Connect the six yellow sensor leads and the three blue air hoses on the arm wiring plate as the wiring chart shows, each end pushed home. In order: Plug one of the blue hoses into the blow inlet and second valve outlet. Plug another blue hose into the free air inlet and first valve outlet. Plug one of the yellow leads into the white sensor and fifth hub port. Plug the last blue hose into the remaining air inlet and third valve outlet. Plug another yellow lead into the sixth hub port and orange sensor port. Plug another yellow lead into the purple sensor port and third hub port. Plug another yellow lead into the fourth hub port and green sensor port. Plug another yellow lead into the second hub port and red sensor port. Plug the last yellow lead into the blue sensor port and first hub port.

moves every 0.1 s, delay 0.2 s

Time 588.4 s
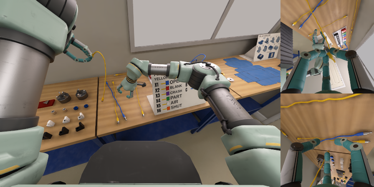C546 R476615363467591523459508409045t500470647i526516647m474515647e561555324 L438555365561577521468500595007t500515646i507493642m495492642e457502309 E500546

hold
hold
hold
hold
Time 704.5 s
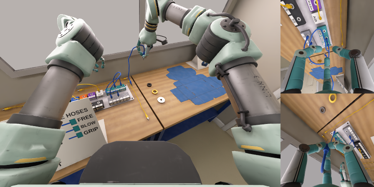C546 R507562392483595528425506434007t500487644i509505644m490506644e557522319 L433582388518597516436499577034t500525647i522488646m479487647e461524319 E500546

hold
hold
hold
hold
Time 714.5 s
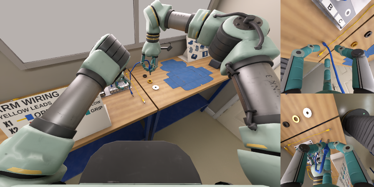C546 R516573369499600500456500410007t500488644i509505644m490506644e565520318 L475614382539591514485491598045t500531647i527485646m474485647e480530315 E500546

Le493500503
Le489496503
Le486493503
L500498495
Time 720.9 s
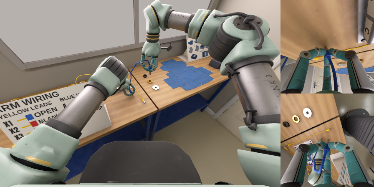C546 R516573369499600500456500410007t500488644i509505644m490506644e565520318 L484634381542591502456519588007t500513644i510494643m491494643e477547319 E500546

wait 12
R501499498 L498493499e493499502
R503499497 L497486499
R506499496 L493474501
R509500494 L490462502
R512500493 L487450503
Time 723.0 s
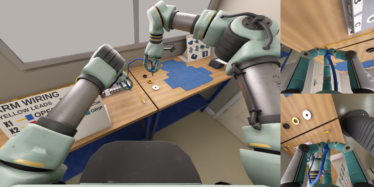C546 R520574367499600500456500410007t500488644i509505644m490506644e571520317 L480616383542591502456519588007t500513644i510494643m491494643e475535318 E500546

R507500496 L492469501
R504499497 L495481500
R502499498
L498495499
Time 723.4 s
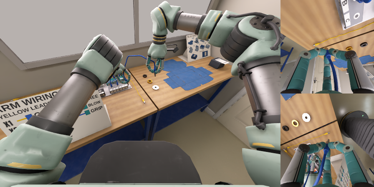C546 R523574366500600500456500410007t500488644i509505644m490506644e574520316 L477604384542591502456519588007t500513644i510494643m491494643e474530318 E500546

hold
hold
hold
hold
hold
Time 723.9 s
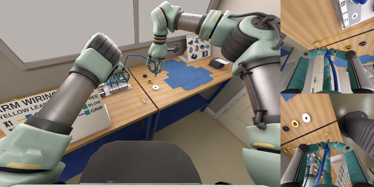C546 R524574366500600500456500410007t500488644i509505644m490506644e574520316 L476604384542591502456519588007t500513644i510494643m491494643e473530318 E500546

L500499498
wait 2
R496498500501501501500 L496495500502500501500
R492498501502502501500 L491490503504501502500
R485496504503505502500 L482481508507503505500
R478495507504507503500 L473473513511504508500
R470493511505510504500 L465464518514506511500
R464493513506511505500 L458458522517507514500
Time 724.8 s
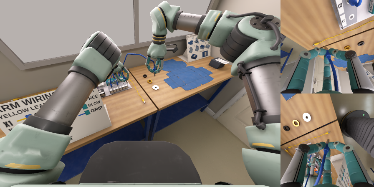C546 R521573367499600502453501412007t500488644i509505644m490506644e572520317 L473601386540592505457514589007t500513644i510494643m491494643e472528317 E500546

R461492514507512505500 L454455524518508515500
R460492514507513506500 L453453524518508516500
R460492514507513506500 L453453524518507517500
R461491514506513507500 L453453524517507518500
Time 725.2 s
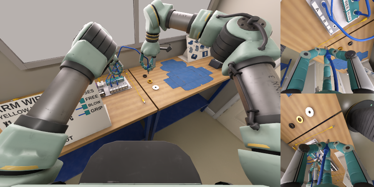C546 R510572372495600508443504418007t500488644i509505644m490506644e563521318 L460589393528594519463492593007t500513644i510494643m491494643e469522316 E500546

R464492513506512506500 L457456523516507517500
R468493512505511506500 L462461520514506515500
R474495508504508505500 L471469515511505512500
R482496506503506504500 L478478510508503509500
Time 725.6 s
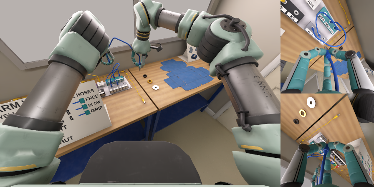C546 R497569377489598516431505428007t500488644i509505644m490506644e554522319 L445574403511593535475468592007t500513644i510494643m491494643e465518316 E500546

R490497502 L488486505
hold
R499498499
L500498498
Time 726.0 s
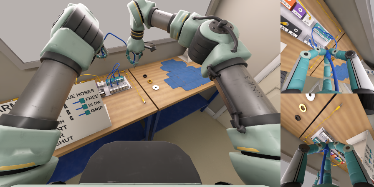C546 R492568379487597519428504431007t500488644i509505644m490506644e551522319 L439569406505591541480461590007t500513644i510494643m491494643e464517316 E500546

hold
hold
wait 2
R502498498
L502499497
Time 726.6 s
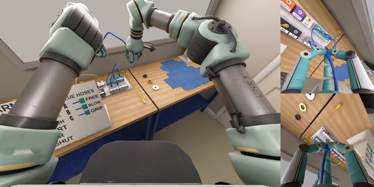C546 R492568379487597520427504431007t500488644i509505644m490506644e550523319 L439568406505591541481460590007t500513644i510494643m491494643e463517316 E500546

L502499497500501500500
hold
hold
R501499498
hold
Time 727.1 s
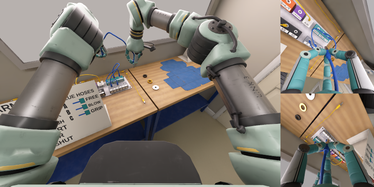C546 R492568379487597520427504431007t500488644i509505644m490506644e550522319 L439569406505591541481460590007t500513644i510494643m491494643e464517315 E500546

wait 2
B504498502
B513496507
B523492513
B532489518
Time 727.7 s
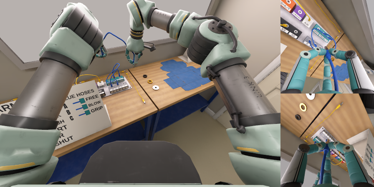C546 R492567380487597520427504431007t500488644i509505644m490506644e551523321 L439568406505591542481460590007t500513644i510494643m491494643e464517317 E500546

B539487522
B544486524
B546486525
B545486524
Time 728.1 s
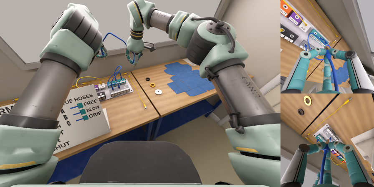C546 R492569380487597519427504431007t500488644i509505644m490506644e550523316 L439569406505591541481461590007t500513644i510494643m491494643e463517314 E500546

B541487523
B535488520
B528490516
B519493510
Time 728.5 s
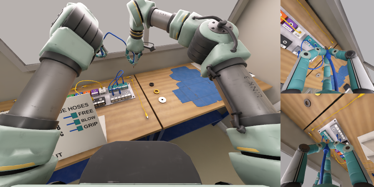C546 R492568379487597519427504431007t500488644i509505644m490506644e550522318 L439569405505591541481460590007t500513644i510494643m491494643e464516314 E500546

hold
hold
hold
hold
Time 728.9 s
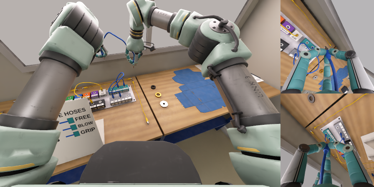C546 R492568378487597519427504431007t500488644i509505644m490506644e551522317 L439569405505591541481461590007t500513644i510494643m491494643e464516314 E500546

hold
hold
hold
hold
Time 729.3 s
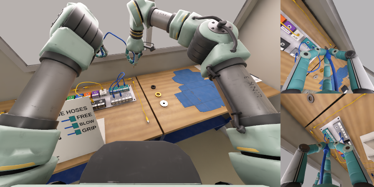C546 R492568380487597519427504431007t500488644i509505644m490506644e550523319 L439569406505591541481460590007t500513644i510494643m491494643e463517316 E500546

hold
hold
hold
hold
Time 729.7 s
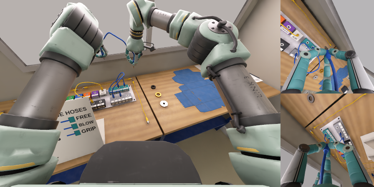C546 R492568379487597520427504431007t500488644i509505644m490506644e551522319 L439569406505591541481460590007t500513644i510494643m491494643e464516315 E500546

hold
hold
hold
R501499497 L501504497
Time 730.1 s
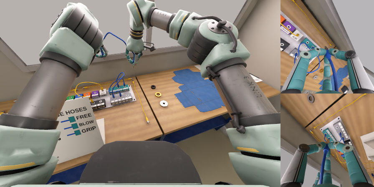C546 R492568379487597519427504431007t500488644i509505644m490506644e550522319 L439569406505591541481460590007t500513644i510494643m491494643e463517315 E500546

R501501498 L501511497
R501505498 L501525498
R501509499 L501537499
R501511499 L501548499
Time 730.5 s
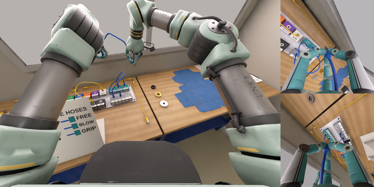C546 R492569379487597520427504431007t500488644i509505644m490506644e551523319 L439572406505591541481460590007t500513644i510494643m491494643e464518316 E500546

R501512499 L501554499
R501513498 L500558499
R501514498 L500558498
R500514498 L500558498
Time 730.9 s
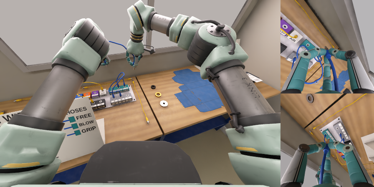C546 R492573380487597520427504431007t500488644i509505644m490506644e552525320 L439588406505591541481460590007t500513644i510494643m491494643e467525318 E500546

R500514499 L501557497
R500515499 L502552493497500500500
R501516499 L504546487494500499500
R501517498 L506536480490500497500e493521505
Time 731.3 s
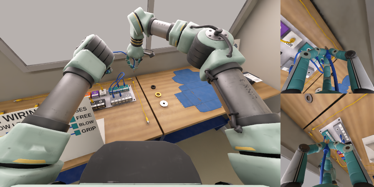C546 R492577380487597520427504431007t500488644i509505644m490506644e552528321 L439606406505591541481461590007t500513644i510494643m491494643e467534320 E500546

R501518498 L508529474487500496500e493515503
R501518498 L509522470485500495500
R501517498 L509518470485500495500
R501513498 L507513475488500496500
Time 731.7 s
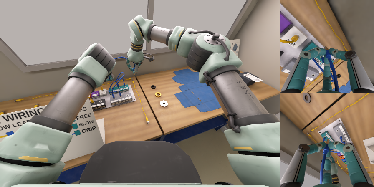C546 R492583380487597519427504431007t500488644i509505644m490506644e554531322 L441617399509595529480473594007t500513644i510494643m491494643e467538321 E500546

R501509498 L506509481491500497500
R500505498
L502502493497500499500
R500500498
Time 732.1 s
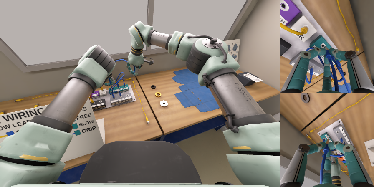C546 R492587380487597520427504431007t500488644i509505644m490506644e554534322 L443621393512598518479485597007t500513644i510494643m491494643e466539321 E500546

L501499497499500500500
hold
hold
L501500498
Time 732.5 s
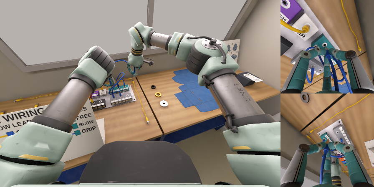C546 R492588380487597520427504431007t500488644i509505644m490506644e554534322 L444621392513598517479486597007t500513644i510494643m491494643e466540322 E500546

L500502498
L500504498
L500506497501500501500
L500507497
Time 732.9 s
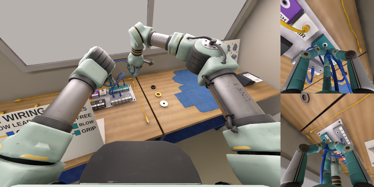C546 R492588380487597520427504431007t500488644i509505644m490506644e554534322 L443622392513598517479486597007t500513644i510494643m491494643e466540322 E500546

L501507497
L501506498
L501505498
hold
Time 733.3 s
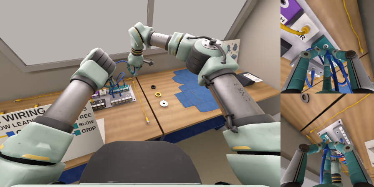C546 R492588380487597520427504431007t500488644i509505644m490506644e554534322 L444625392512598517479485597007t500513644i510494643m491494643e466542322 E500546

L500502498
hold
hold
L500502498
L500505498
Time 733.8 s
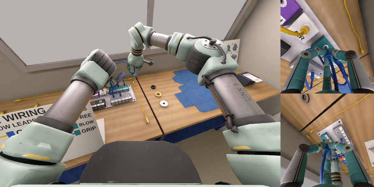C546 R492588380487597520427504431007t500488644i509505644m490506644e554534322 L444626392512598518479485597007t500513644i510495643m491494643e466542322 E500546

L500509498
L500512498
L500515497
L500514498
hold
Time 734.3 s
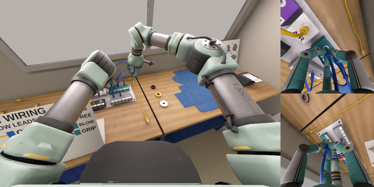C546 R492587380487597520427504431007t500488644i509505644m490506644e554534323 L443627393512598518479485597007t500513644i510494643m491494643e466544323 E500546

hold
L501508498
L500501498
L500498497
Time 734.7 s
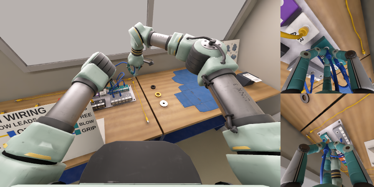C546 R492588380487597520427504431007t500488644i509505644m490506644e554534323 L443629393512598518479485597007t500513644i510494643m491494643e465545323 E500546

L500496497
hold
hold
hold
